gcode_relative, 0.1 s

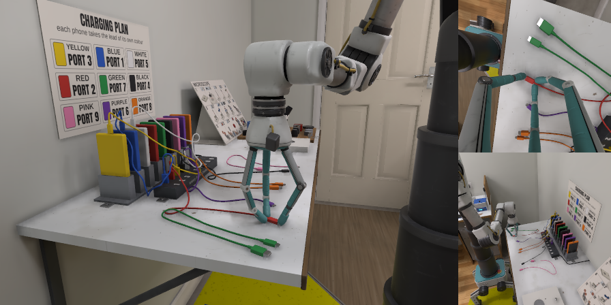R 312 20 13, 0 -1 -100, 97 -26 0, 19, tips 0 -29 199, 6 4 201, -10 6 200. Base. Camera 214 562 286, 30 -92 -25, -95 -30 -2

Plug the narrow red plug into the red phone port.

G91 G1 X1.4 Y-0.3 Z5.1 A0.7 B1.5 C0.0 S22.6
M100 (thumb) 0.0 -1.3 0.9
M100 (index) 3.3 2.1 -1.0
